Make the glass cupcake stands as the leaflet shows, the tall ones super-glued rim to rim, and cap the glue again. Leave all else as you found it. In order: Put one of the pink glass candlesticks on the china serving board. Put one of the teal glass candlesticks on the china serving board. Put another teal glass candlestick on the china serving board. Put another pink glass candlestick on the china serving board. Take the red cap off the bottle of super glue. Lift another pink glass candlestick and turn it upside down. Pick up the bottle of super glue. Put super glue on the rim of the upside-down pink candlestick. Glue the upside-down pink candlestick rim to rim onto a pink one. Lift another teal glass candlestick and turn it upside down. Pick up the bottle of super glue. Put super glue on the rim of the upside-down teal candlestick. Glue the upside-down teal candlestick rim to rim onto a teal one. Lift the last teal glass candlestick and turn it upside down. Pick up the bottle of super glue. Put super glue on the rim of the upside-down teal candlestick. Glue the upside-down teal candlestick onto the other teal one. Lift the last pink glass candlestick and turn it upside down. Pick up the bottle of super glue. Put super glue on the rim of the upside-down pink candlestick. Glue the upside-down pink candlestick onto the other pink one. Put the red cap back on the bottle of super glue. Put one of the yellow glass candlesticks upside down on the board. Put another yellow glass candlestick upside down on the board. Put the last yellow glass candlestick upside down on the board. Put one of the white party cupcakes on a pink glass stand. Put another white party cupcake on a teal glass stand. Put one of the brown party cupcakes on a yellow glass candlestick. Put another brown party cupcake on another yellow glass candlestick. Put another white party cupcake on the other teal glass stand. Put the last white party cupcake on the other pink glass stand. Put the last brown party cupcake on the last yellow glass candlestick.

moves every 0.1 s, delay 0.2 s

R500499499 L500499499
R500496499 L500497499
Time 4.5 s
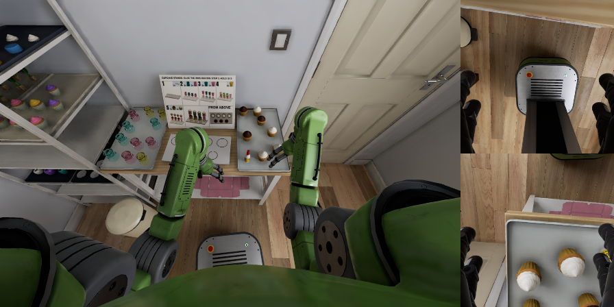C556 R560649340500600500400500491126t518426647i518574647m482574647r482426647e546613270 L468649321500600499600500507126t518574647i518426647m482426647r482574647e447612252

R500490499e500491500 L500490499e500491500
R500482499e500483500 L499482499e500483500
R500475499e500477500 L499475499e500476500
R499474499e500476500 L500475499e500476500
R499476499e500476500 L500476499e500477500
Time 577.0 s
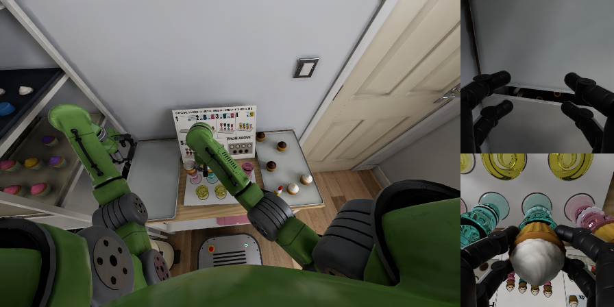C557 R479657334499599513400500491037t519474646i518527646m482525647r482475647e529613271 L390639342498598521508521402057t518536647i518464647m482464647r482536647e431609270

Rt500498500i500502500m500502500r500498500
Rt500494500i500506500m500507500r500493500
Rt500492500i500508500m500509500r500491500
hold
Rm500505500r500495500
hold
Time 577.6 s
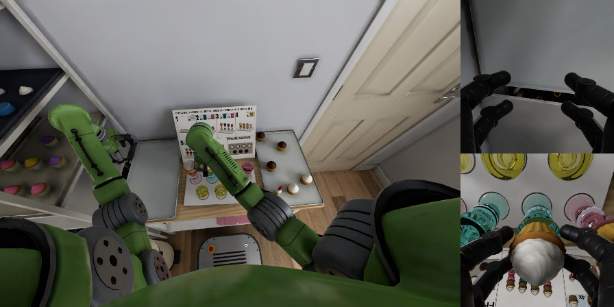C557 R479657334499599513400500491053t519465646i518534646m482534647r482466647e529613271 L390639342498598521508521402057t518536647i518464647m482464647r482536647e431609270

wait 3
R501498499t500499501i500501501m500501500r500499500
R501496499
R501494499t500499500i500501500
R501492500
R501489500
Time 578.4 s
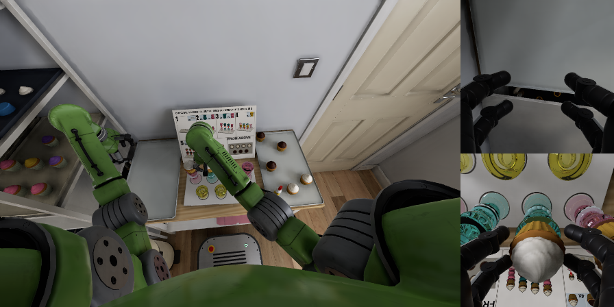C557 R479656334499599513400500491057t519463647i518537647m482537647r482463647e529612271 L390639342498598521508521402057t518536647i518464647m482464647r482536647e431609270

R502486499
R502484498
R502481498
R501478499
R502475499
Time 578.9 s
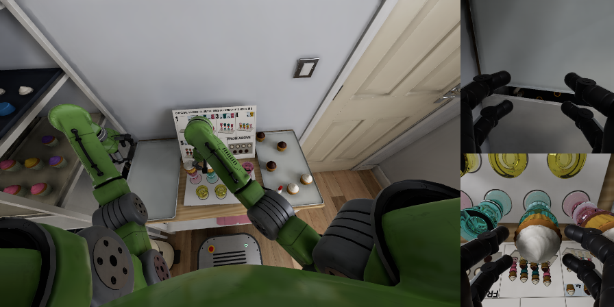C557 R479649334499599513400500490058t519463646i518537646m482537647r482463647e529608272 L390639342498598521508521402057t518536647i518464647m482464647r482536647e431609270

R507476502501499500500
R514479504501497500500
R524485508501496501500
R533490511501495501500
R541495513501493501500
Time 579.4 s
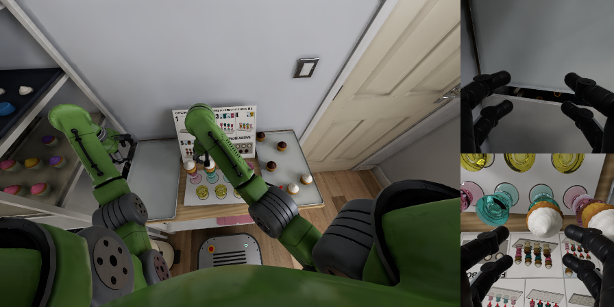C557 R484638337498599514401500487058t519463646i518537646m482537647r482463647e531603272 L390639342498598521508521402057t518536647i518464647m482464647r482536647e431609270

R546498514501492501500
R548500516501492501500
R549500517502492500500
R548501517502492500500
R547502517502492500500
